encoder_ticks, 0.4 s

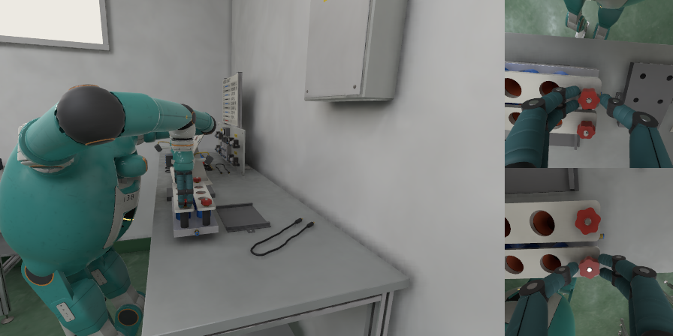R joints 107 70 -74 128 106 -86 154, 358 -151 128, 0 0 -100, 31 -95 0, 28, tips 0 -23 145, 12 22 146, -12 23 147. L joints 97 53 -55 138 -76 99 -145, 283 93 128, 0 0 -100, -31 95 0, 29, tips 0 24 146, 12 -21 146, -12 -22 146. Torso joints 456. Base. Camera 538 -879 390, 2 98 -22, 100 -1 2
3271,2844,1202,3506,3249,1066,3798,28,0,-23,145,12,22,146,-12,23,147,3151,2650,1418,3613,1180,3169,400,29,0,24,146,12,-21,146,-12,-22,146,456,0,0,2048

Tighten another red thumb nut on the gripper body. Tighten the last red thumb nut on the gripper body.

3237,2840,1241,3510,3239,1046,3388,36,0,-27,145,12,26,146,-12,27,147,3180,2664,1382,3612,1185,3139,788,37,0,28,145,12,-26,146,-12,-26,146,456,0,0,2048
